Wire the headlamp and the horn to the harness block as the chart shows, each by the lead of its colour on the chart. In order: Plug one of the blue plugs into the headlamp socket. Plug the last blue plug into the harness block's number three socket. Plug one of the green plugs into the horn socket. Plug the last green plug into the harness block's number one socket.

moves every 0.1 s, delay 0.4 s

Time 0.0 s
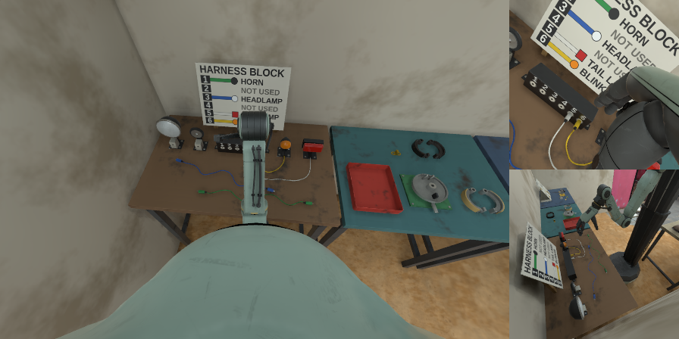C557 R495650372500600500500500600115t519487648i527625649m505626650r484626645e500657284 E501556

hold
Rm500498500
Ri497500500m500477498r500488501
Ri495500500m501448482r500451492
Ri493500499m502437455r502431465
Rm502456451r503443438
Rm502482466r504475447
Rm501496487r501495472
Rm500498492
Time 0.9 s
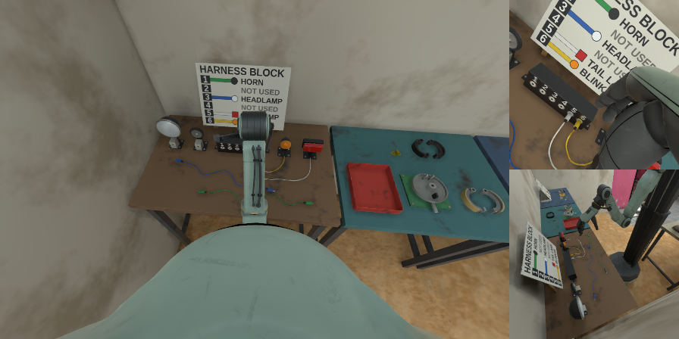C557 R495650372500600500500500600097t519487648i523624649m506583638r483589642e500657284 E501556

Ri500501500m500499494
R504502498500502500500t500503501i500497500m500500496
R511504494500505500500t500507501i500493500
R521507487500509501500t500510501i500491500
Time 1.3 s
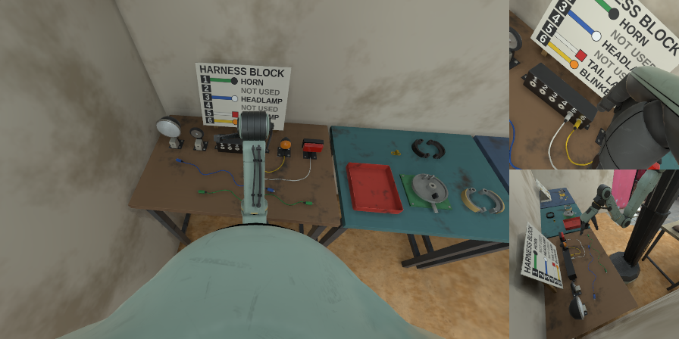C557 R495649372500600500500500600081t520487647i520621650m508553595r487548581e500657284 E501556

R531511481500514502500t500510500i500491500
R537513478500516501500t500510500i500490500
R539514478500517501500t500510500i500490498
R539514478500518501500t500510500i500490492
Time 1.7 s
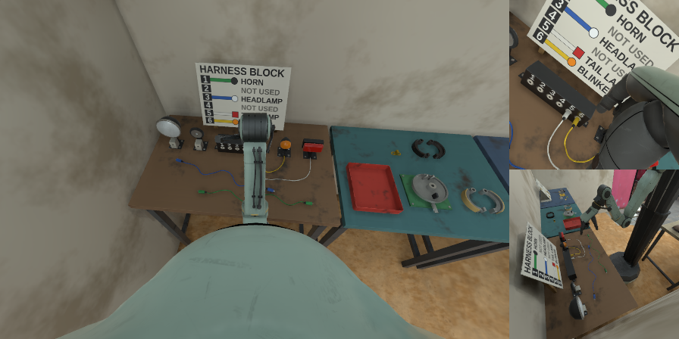C557 R498651370500600500505500600072t520493649i520615650m508552590r487548580e502658281 E501556

R539514478500518501500t500510495i501490486
R538514477500517500500t500511488i502491484
R539514477500517500500t501510484i502492489
R539514477501517500500t502507486i502491495
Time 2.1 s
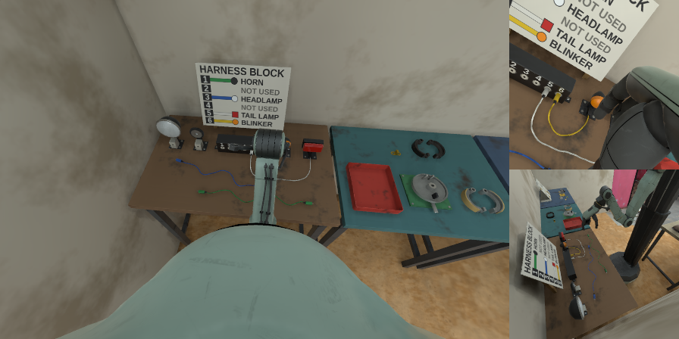C557 R514657361497600501530500595052t520506649i520601649m508553590r487548580e504662269 E501556

R538514477501518500500t502507491i501491499
R538514477501518500500t501508496i501495500
R540515477500517500500t500510499i500497500
R540516477500517500500t499501500i500497498m500500499r500500499
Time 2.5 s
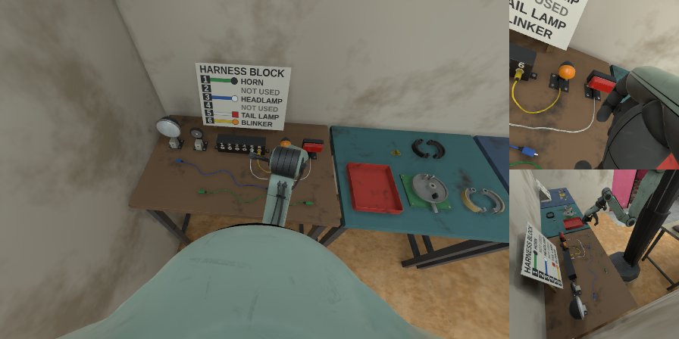C557 R532663351495600503554500584031t521520635i522588631m508553590r487548580e505664259 E501556

R540515477501518500500t500494500i500499500m500500501
R539514476501518500500t500497499m500500501
R540513477501518500500t501503500
R538512479501517500500
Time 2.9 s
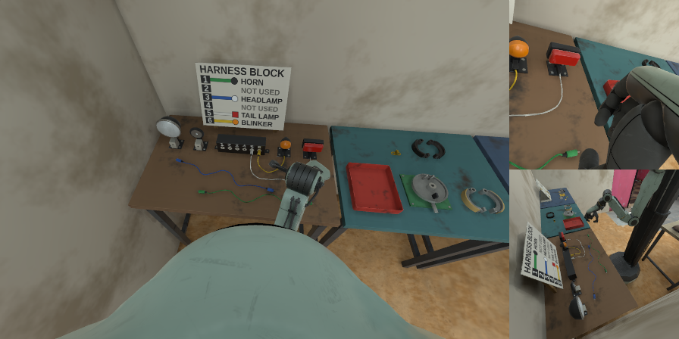C557 R549669340495600505574500567017t522530629i523581631m508553589r487548580e505665251 E501556

R534511481500515499500t500505500
R526509486500511499500t500503499i500496499m500500499
R516506491500507499500t500507497i501491497m500499496r500500497
R508504495500504499500t500499500i500500499m500500499r500500501
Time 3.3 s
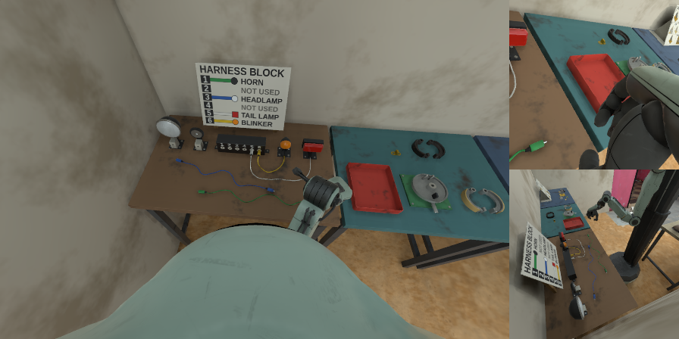C557 R565675332495600508588500547020t522527629i523580631m508552590r487548579e504665248 E501556

R503502498t500499501i500504501m500500501r500500501
Ri499505502
hold
hold
